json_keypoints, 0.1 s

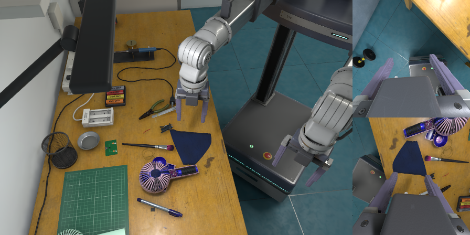R 683 -141 920, 0 0 -100, 55 -84 0, 60. L 663 170 920, 0 0 -100, 0 -100 0, 80. Camera 1103 146 1559, -48 -39 -78, -63 78 -1
{"right": {"points": [683.1, -140.4, 1040.3, 661.0, -107.2, 920.3, 704.7, -174.2, 920.4]}, "left": {"points": [662.7, 170.1, 1040.3, 662.6, 120.2, 920.3, 662.5, 220.2, 920.3]}}

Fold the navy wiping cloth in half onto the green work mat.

{"right": {"points": [682.2, -140.1, 1012.4, 660.1, -107.0, 892.4, 703.8, -174.0, 892.5]}, "left": {"points": [662.4, 169.5, 1012.4, 662.3, 119.6, 892.4, 662.3, 219.6, 892.5]}}
